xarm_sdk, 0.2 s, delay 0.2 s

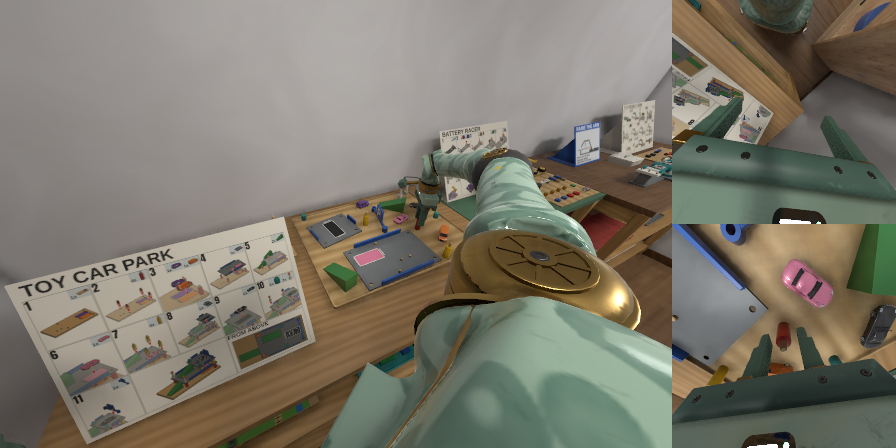R 278 -775 51, 0 0 -100, 52 -85 0, 36. L 387 138 263, -1 -1 -100, -1 100 -1, 110. Base. Head -54 39. Camera 142 -70 544, 46 -63 -62, -81 -59 0
right.set_servo_cartesian([277.7, -774.5, 50.5, 180.0, 0.3, 31.6])
right.set_gripper_position(275)
left.set_servo_cartesian([386.8, 138.0, 263.0, -179.7, -0.4, -179.5])
left.set_gripper_position(850)
base.move(0.0, 0.0, 0.0)
head.move(-53.9, 38.5)

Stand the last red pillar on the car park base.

right.set_servo_cartesian([278.0, -773.8, 42.0, 179.9, 0.3, 31.6])
left.set_servo_cartesian([386.6, 138.2, 263.1, -179.7, -0.4, -179.5])
